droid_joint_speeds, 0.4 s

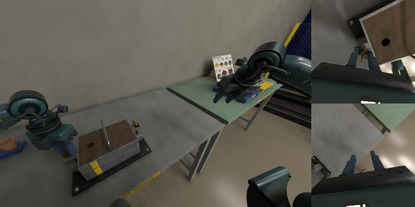R joints 119 88 -94 121 -96 93 49, 403 -414 241, 42 -12 -90, -29 -96 -1, 44. L joints 82 53 -76 113 -91 99 39, 417 219 122, 0 -1 -100, -35 -94 1, 29. Torso joints 379. Base. Camera 115 -25 477, 80 -24 -55, -28 -96 0

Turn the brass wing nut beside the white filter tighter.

[0.00, 0.00, 0.00, 0.00, 0.00, 0.00, 0.00, 0.60, 0.00, 0.00, 0.00, 0.00, 0.00, 0.00, 0.00, 0.91, 0.000, 0.000, 0.000, 0.000]
